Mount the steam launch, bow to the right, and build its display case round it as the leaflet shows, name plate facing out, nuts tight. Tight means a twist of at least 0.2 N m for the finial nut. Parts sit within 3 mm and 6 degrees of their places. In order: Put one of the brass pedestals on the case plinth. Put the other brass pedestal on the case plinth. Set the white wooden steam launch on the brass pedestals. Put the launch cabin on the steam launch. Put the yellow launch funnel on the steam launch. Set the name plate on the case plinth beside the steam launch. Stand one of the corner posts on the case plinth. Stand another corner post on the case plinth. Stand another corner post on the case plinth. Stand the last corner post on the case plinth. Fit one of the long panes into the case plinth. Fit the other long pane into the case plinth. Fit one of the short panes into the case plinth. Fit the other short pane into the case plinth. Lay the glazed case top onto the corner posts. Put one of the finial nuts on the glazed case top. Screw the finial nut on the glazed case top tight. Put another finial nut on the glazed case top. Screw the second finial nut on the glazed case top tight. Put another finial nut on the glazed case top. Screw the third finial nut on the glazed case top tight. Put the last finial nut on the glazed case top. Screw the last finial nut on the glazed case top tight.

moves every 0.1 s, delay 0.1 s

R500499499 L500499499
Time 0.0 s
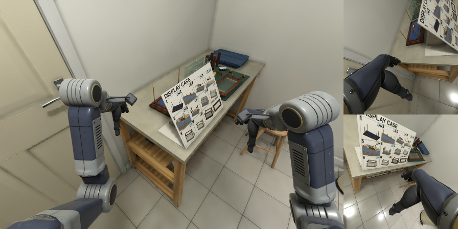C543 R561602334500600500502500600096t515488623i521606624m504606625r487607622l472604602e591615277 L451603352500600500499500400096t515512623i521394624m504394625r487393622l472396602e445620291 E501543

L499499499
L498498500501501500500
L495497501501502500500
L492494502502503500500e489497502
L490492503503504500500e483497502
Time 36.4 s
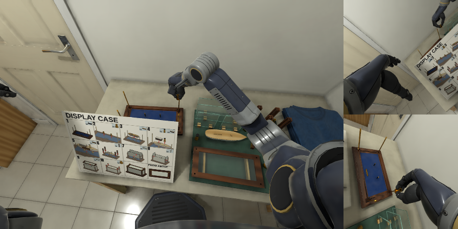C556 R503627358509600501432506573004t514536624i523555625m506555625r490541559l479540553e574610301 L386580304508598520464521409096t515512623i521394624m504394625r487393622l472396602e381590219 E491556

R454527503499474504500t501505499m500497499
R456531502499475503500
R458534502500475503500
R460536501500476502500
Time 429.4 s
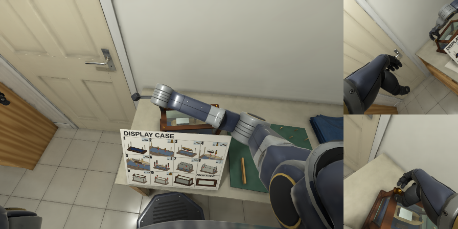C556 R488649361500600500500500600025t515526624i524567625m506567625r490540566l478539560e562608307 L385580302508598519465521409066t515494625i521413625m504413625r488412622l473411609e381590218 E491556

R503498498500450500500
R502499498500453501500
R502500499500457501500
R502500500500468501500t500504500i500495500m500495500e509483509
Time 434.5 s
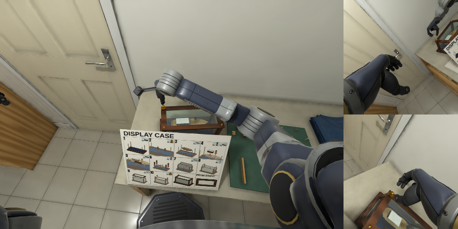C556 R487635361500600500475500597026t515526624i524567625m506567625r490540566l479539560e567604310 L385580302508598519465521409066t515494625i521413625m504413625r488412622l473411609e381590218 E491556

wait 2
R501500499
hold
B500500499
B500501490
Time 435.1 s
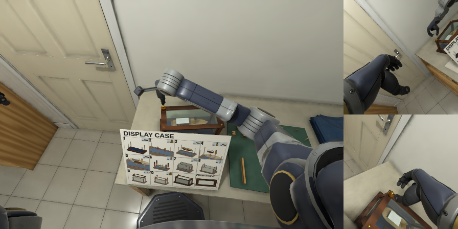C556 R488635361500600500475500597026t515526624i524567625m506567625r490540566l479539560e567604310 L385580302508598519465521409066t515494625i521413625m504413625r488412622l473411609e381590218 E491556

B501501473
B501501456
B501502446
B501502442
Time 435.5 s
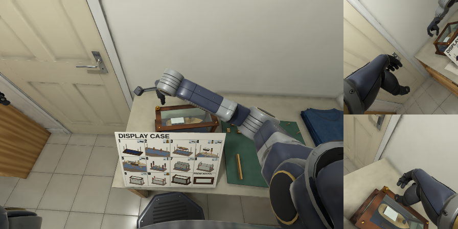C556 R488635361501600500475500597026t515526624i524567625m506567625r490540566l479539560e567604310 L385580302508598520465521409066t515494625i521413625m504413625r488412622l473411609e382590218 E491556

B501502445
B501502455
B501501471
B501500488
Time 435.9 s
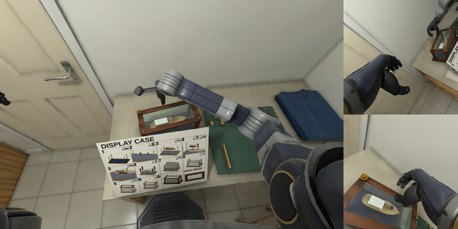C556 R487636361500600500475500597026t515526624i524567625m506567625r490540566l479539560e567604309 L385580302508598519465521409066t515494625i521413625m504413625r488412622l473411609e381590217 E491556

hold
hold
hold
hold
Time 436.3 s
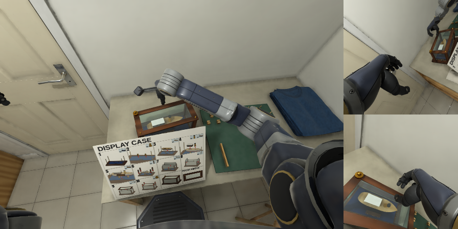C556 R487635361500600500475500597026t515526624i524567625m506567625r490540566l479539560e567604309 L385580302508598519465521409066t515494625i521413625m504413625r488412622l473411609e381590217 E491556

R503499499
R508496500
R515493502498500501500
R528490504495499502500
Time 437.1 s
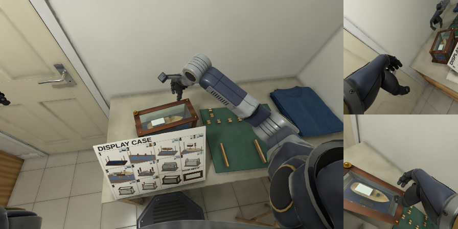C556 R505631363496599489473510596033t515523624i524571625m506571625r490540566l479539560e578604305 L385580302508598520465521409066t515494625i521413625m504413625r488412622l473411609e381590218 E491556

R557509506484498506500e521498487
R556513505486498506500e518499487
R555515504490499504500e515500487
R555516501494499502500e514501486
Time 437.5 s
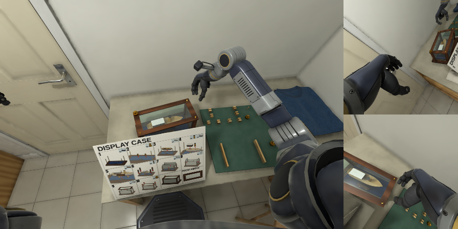C556 R529635366487593466469528591039t515520624i524574625m506574625r490540566l479539560e588603299 L385580302508598520465521409066t515494625i521413625m504413625r488412622l473411609e381590217 E491556

R555517498497499501500e514502483
R554518496501499500500e514505480
R553518494504499498500e513507476
R552519491507499497500e511510472
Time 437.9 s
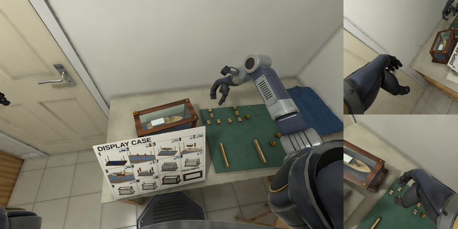C556 R556643366486592463467531589039t515520624i524574625m506574625r490540566l479539560e594604291 L385580302508598519465521409066t515494625i521413625m504413625r488412622l473411609e381590217 E491556

R551519489509500496500e508512468
R550520486510500496500e505513465
R550520483510499496500
R549520481510499496500
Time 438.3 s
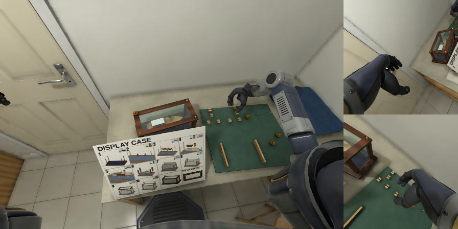C556 R579653361491596475468521592039t515520624i524574625m506574625r490540566l479539560e598610276 L385580302508598519465521409066t515494625i521413625m504413625r488412622l473411609e381590218 E491556

R548521479510500496500
R547521477509500496500
R546521475508499497500e495508472
R545522474507499497500e496506476
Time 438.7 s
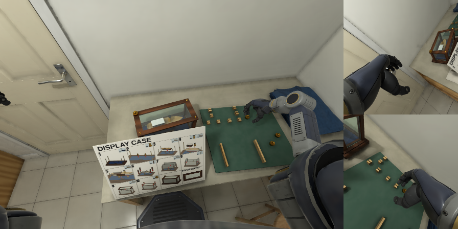C556 R598661354496599488468510594039t515520624i524574625m506574625r490540566l479539560e596616261 L385580302508598519465521409066t515494625i521413625m504413625r488412622l473411609e381590218 E491556

R544522472506500498500e495505481
R543522471504500498500e497502485
R542522470503500498500e501499489
R539520471502500499500
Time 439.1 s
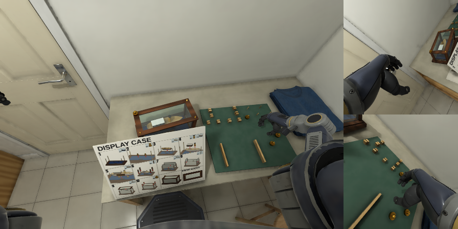C556 R620672341499600498468502595039t515520624i524574625m506574625r490540566l479539560e594618252 L384580303508598519465521409066t515494625i521413625m504413625r488412622l473411609e380590218 E491556

R534517474502500499500
R524512481
R514508488
R507503494
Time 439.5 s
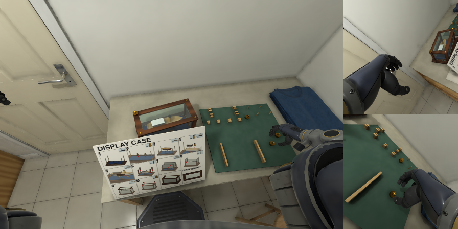C556 R633679331500600500468500595039t515520624i524574625m506574625r490540566l479539560e596617250 L384580303508598519465521409066t515494625i521413625m504413625r488412622l473411609e380590218 E491556

hold
hold
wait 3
R499500498
hold
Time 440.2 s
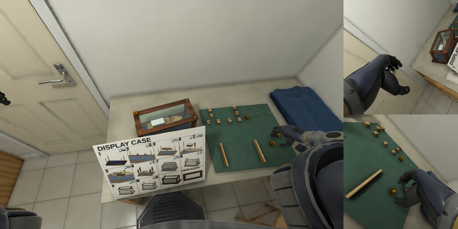C556 R635680330500600500468500595039t515520624i524574625m506574625r490540566l479539560e596617250 L384580303508598519465521409066t515494625i521413625m504413625r488412622l473411609e380590218 E491556

hold
hold
R500503500
R499507500
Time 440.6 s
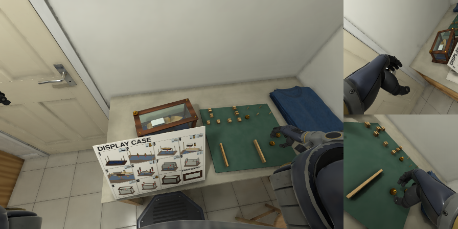C556 R634680330500600500468500595039t515520624i524574625m506574625r490540566l479539560e596617250 L384580303508598519465521409066t515494625i521413625m504413625r488412622l473411609e380590218 E491556

R498512499
R498515499
R499514499
R499511499
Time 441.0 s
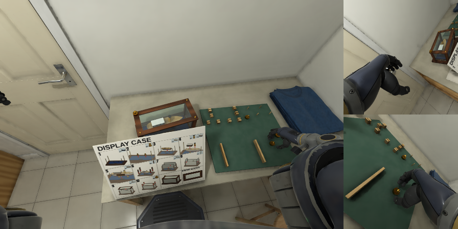C556 R634686330500600500468500595039t515520624i524574625m506574625r490540566l479539560e595617252 L384580303508598519465521409066t515494625i521413625m504413625r488412622l473411609e380590218 E491556

R500507499
R500504499
hold
hold
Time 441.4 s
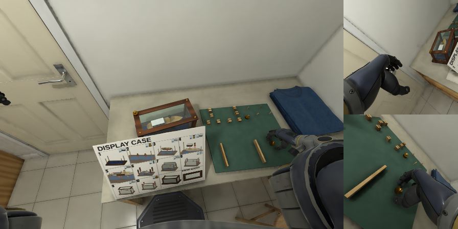C556 R633689330500600500468500595039t515520624i524574625m506574625r490540566l479539560e595618253 L384580303508598519465521409066t515494625i521413625m504413625r488412622l473411609e380590218 E491556

Rt500505500i500496500m500496500
Rt500506500i500495500m500495500
Rt500506500i500495500m500495500
Rt500505500i500495500m500495500
Rt500504500i500495500m500495500
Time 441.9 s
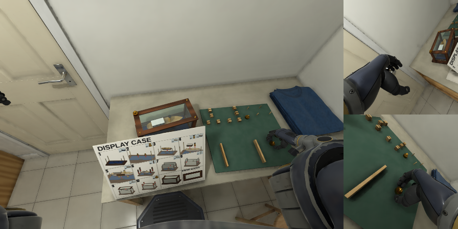C556 R633689330500600500468500595029t515525624i524569625m506569625r490540566l479539560e595618253 L384580303508598519465521409066t515494625i521413625m504413625r488412622l473411609e380590218 E491556

Rt500504500i500495500m500495500
Rt500504500i500495500m500495500
Rt500504500i500495500m500497500
Rt500499500i500495500m500500499
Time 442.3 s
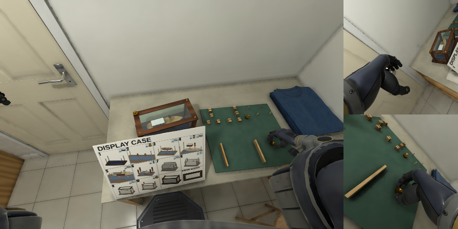C556 R633689330500600500468500595019t515529625i524563625m506564626r490540566l479539560e595618253 L384580303508598519465521409066t515494625i521413625m504413625r488412622l473411609e380590218 E491556

Rt500504499i499499500m500497499
Rt501509497i499498498m500495498r500500498l500500498
Ri499499499m500496499r500500497l501500497
R500498499t501509498i499497499m500496499r500500497
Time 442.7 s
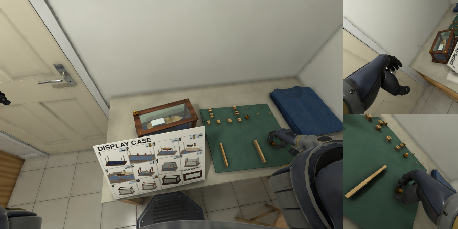C556 R633689330500600500468500595018t515529625i524561626m506563625r490540566l479539559e595618253 L384580303508598519465521409066t515494625i521413625m504413625r488412622l473411609e380590218 E491556

R500495499r500500497l501501497
R500492499t500508498m500495498r500500497
R500489499r500500497l500500498
R500488499r500500497l500500498
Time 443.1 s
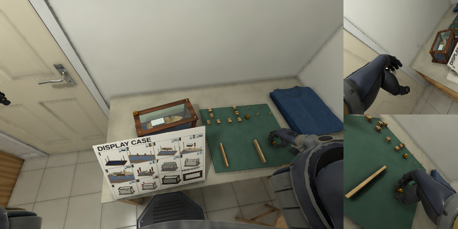C556 R633687330500600500468500595017t515530624i523562625m507563626r490540561l479540555e595618252 L384580303508598519465521409066t515494625i521413625m504413625r488412622l473411609e380590218 E491556

R500490499i500496499l500500498
R501493499t500509498r500501498l500501498
R501496499
R500498499r500501499l500501499
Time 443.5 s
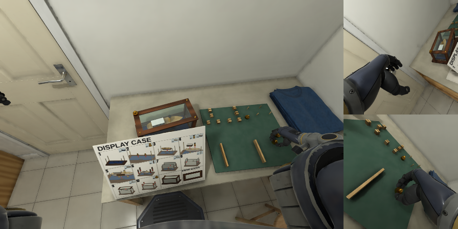C556 R634683330500600500468500595017t515530624i524561625m507563626r490540558l479540553e595618251 L384580303508598519465521409066t515494625i521413625m504413625r488412622l473411609e380590218 E491556

Rm499494498r500501499l500501499
hold
R500498499t500510497r500501499
R499494500e503497497
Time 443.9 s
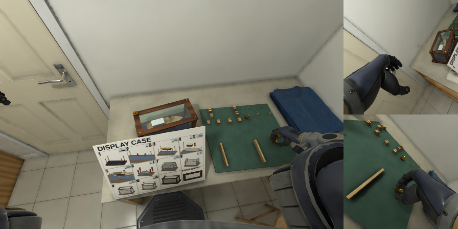C556 R634683330500600500468500595017t515530624i524561625m506563626r490541557l478541551e595618251 L384580303508598519465521409066t515494625i521413625m504413625r488412622l473411609e380590218 E491556

R497489501500498500500r499501499e504497496
R488484504500494500500i499496499r499501499
R478480508501490500500
R466479513502484500500
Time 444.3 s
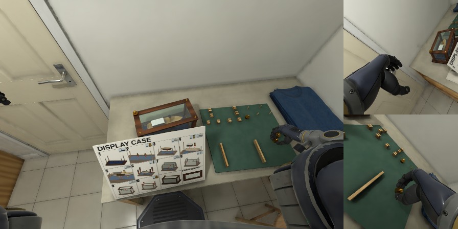C556 R631678331500600500464500593016t515531624i524561625m506563626r490542556l478542551e596617250 L384580303508598519465521409066t515494625i521413625m504413625r488412622l473411609e380590218 E491556

R455481517503479501500
R450482518504477501500
R449482518505479501500e499500507
R449483518504482501500e499500508
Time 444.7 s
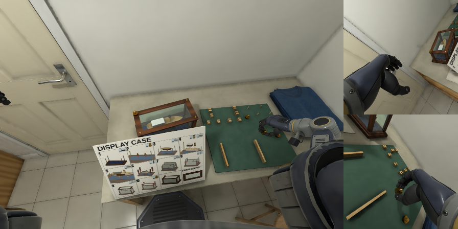C556 R615671338500600504442497581016t515531624i524561625m506563626r490542556l478542551e595618252 L384580303508598519465521409066t515494625i521413625m504413625r488412622l473411609e380590218 E491556

R449483518503485501500e498502511
R449482519502488501500e499501514
R449482520500490500500e501498518
R449483520498491500500e504494524
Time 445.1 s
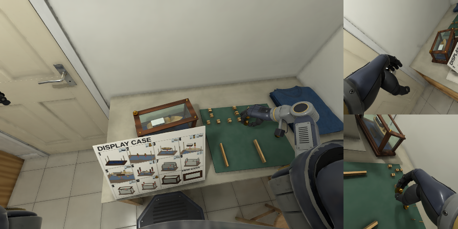C556 R589662347497600509421492561016t515531624i524561625m506563626r490542556l478542551e594618256 L385580303508598519465521409066t515494625i521413625m504413625r488412622l473411609e380590218 E491556

R449483520497490500500
R449483520497489499500
R448483520498488499500
R448484520498487499500
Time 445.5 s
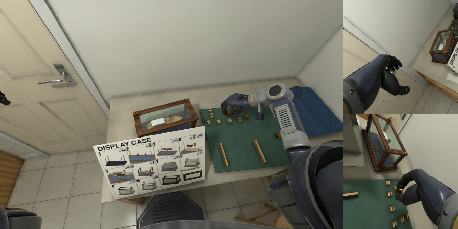C556 R566655356498600504413496548016t515531624i524561625m506563626r490542556l478542551e596615269 L385580302508598519465521409066t515494625i521413625m504413625r488412622l473411609e381590218 E491556

R448485519498487500500e495483544
R448486519499487500500e490481544
R449487520500487500500e483481545
R451488520500487500500e478482543
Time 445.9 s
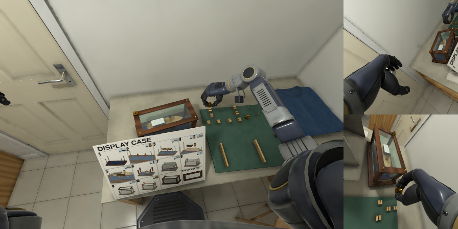C556 R543648365499600500404499530016t515531624i524561625m506563626r490542556l478542551e593607289 L385580302508598519465521409066t515494625i521413625m504413625r488412622l473411609e381590218 E491556

R454491518500488500500e474483539
R464496514501491500500e476487529
R475502510501494500500
R488505505
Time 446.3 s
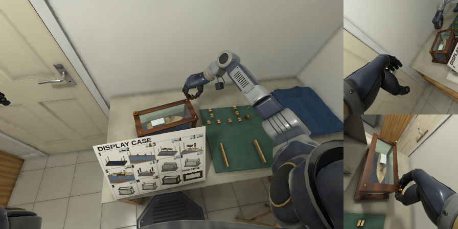C556 R523645373500600499401500512016t515531624i524561625m506563626r490542556l478542551e583600305 L385580302508598519465521409066t515494625i521413625m504413625r488412622l473411609e381590217 E491556

R497505501500499501500
R501503499
hold
R501500499
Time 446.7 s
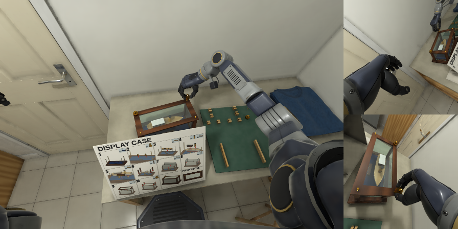C556 R519647375499600499400499509016t515531624i524561625m506563626r490542556l478542551e579599308 L385580302508598520465521409066t515494625i521413625m504413625r488412622l473411609e381590217 E491556

hold
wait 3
R502499499
hold
hold
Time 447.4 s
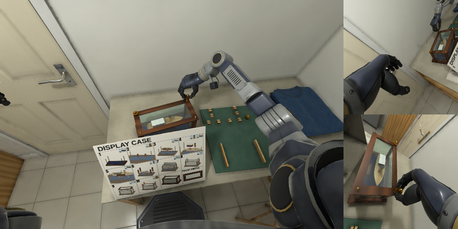C556 R519647375499600499400499509016t515531624i524561625m506563626r490542556l478542551e579600308 L385580302508598519465521409066t515494625i521413625m504413625r488412622l473411609e381590217 E491556

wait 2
R501500498
R501501497501500501500
R501501497
R501501497501500502500
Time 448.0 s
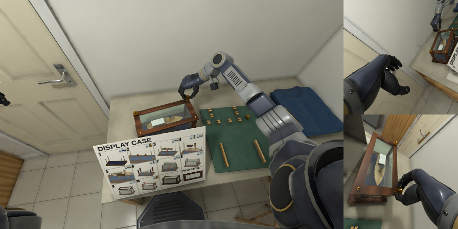C556 R519648375498600499400498509016t515531624i524561625m506563626r490542556l478542551e580600307 L385580302508598519465521409066t515494625i521413625m504413625r488412622l473411609e381590217 E491556

R500502497
R500503498501500501500
R501503499
R501503499
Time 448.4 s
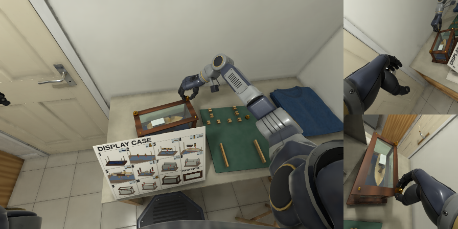C556 R519649374496600501400496509016t515531624i524561625m506563626r490542556l478542551e580602306 L385580302508598519465521409066t515494625i521413625m504413625r488412622l473411609e381590217 E491556

R501503498
R501503498
R501502499
R500502499
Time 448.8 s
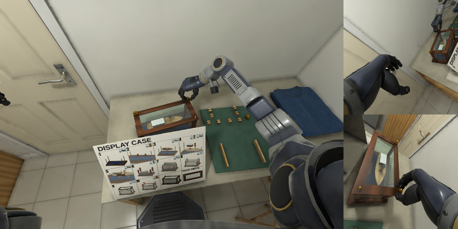C556 R519651374496600501400496509014t515532624i524560625m506562625r489543556l478542551e580602305 L385580302508598519465521409066t515494625i521413625m504413625r488412622l473411609e381590217 E491556

Rt499507498i499496498m500493497
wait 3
Rt499505499i500498500m500497499
Rt500501500i500500501m500500501
Rt500499500i500501500m500501500
Rt500497500i500503500m500503500
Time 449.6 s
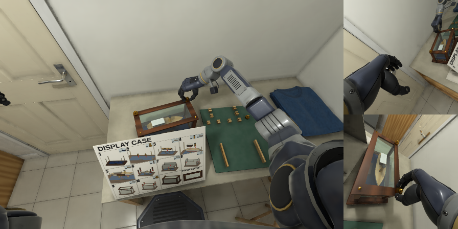C556 R519651374496600501400496509017t515530624i524561625m506563626r489543556l478542551e579602306 L385580302508598520465521409066t515494625i521413625m504413625r488412622l473411609e381590218 E491556

Rt500496499i500504499m500504499
R501500499t500494500i500507500m500507500r500499502l500499501
Ri500507500m500505499r501497503l500499504
Rm500503500r500498506l500499503
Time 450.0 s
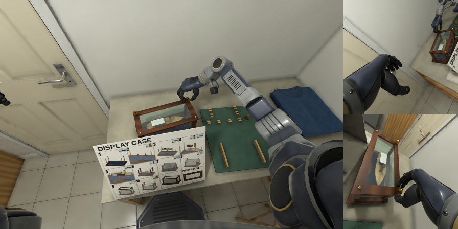C556 R519651374496600501400496509029t515524624i524567625m506570626r490542557l478541552e579602305 L385580302508598519465521409066t515494625i521413625m504413625r488412622l473411609e381590217 E491556

Rr500499504l501499505
Rr500500503
R501498499r500500502l501499504
R501496499m500499500r500500502l500500502
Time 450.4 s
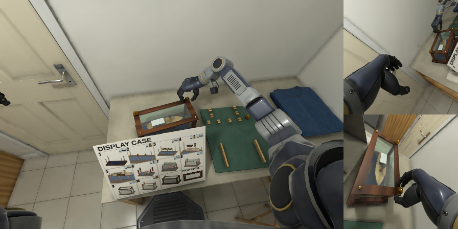C556 R519651374496600501400496509033t515523624i524570625m506571626r490540562l479540557e579603305 L385580302508598520465521409066t515494625i521413625m504413625r488412622l473411609e381590217 E491556

R501493499t500503499m500498499r500500503l500500502
R501491499t501508499i500497500m500496499r500500501l500500499
R501493499500501499500t500500501i500501500m500499500r500500502l500500501
R500498500500502497500t500503500i500498500m500498500r500501500l501500500
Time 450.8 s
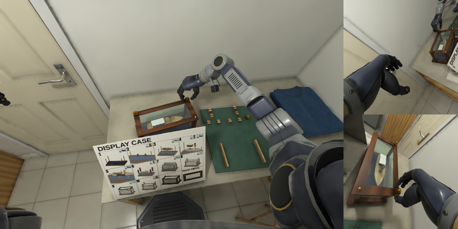C556 R519648374497600501400497509027t515527624i524569625m506569625r490540565l479539559e580602306 L385580302508598519465521409066t515494625i521413625m504413625r488412622l473411609e381590217 E491556

R500501500500502497500t500500501i500498500m500498500r500500501l500500501
R501502499t500504500i500490500m500496500
R501505499500501499500t500504500m500496500
R501508499500503500500t500505500i500495500m500496500
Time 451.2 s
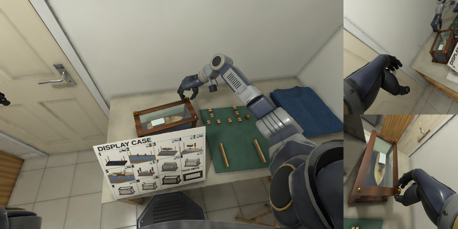C556 R519649374500600501401500512021t515529624i524563625m506566625r490540566l478539560e580601306 L385580302508598519465521409066t515494625i521413625m504413625r488412622l473411609e381590217 E491556

R501507499500514500500t500504500i500498500m500496500e506507491
R501504499500533499500t500501500i500499500m501500500
R501501499500544500500t500507498i499495499m500497499r500500499l501500499
R500500499500547501500t501514495i498492497m500493497r500500497l501500497
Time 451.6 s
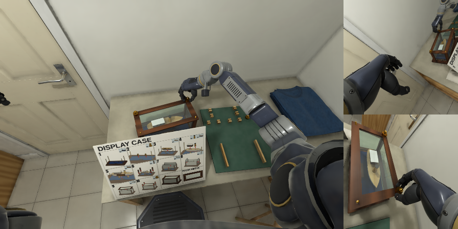C556 R519651374501600500410501544018t515530625i524562626m506565626r490540566l478539560e583605301 L385580302508598519465521409066t515494625i521413625m504413625r488412622l473411609e381590217 E491556

R500499499501547501500t502517494i498491497m499491496
R500499500501546500500t503516495r500500497l501500497
R500499501500547500500r500500497
R500499501500549500500r500500497l500500498
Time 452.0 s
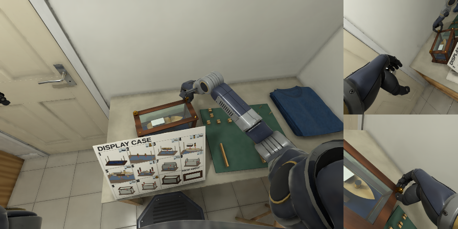C556 R518651374500600500461500592016t515532624i524561625m506564625r490540562l479539556e581614292 L385580302508598519465521409066t515494625i521413625m504413625r488412622l473411609e381590218 E491556

R500499501500550500500r500500497l500500498e471504512
R500499501500551500500
R501499501500551499500r500501497l500501498
R501499501500551499500e462486528
